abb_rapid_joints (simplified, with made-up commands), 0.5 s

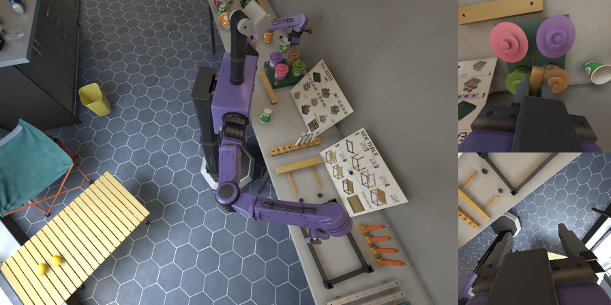R joints 169 80 33 82 -23 -148 58, 412 -572 432, 0 0 -100, 0 -100 0, 94. L joints 137 112 55 99 -59 -127 -137, 346 602 227, 0 0 -100, -11 99 0, 24. Torso joints 834. Base. Camera 131 -691 1264, -7 40 -91, 99 17 0
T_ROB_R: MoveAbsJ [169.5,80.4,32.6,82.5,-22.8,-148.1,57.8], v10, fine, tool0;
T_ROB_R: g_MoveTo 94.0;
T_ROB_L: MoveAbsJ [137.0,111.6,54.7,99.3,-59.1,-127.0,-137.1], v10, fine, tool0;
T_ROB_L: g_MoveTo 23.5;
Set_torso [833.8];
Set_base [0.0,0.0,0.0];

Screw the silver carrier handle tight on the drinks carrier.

T_ROB_R: MoveAbsJ [169.7,80.4,32.5,82.5,-22.6,-148.3,58.0], v10, fine, tool0;
T_ROB_L: MoveAbsJ [147.7,115.4,49.0,99.5,-58.9,-135.3,-173.7], v100, fine, tool0;
T_ROB_L: g_MoveTo 12.4;
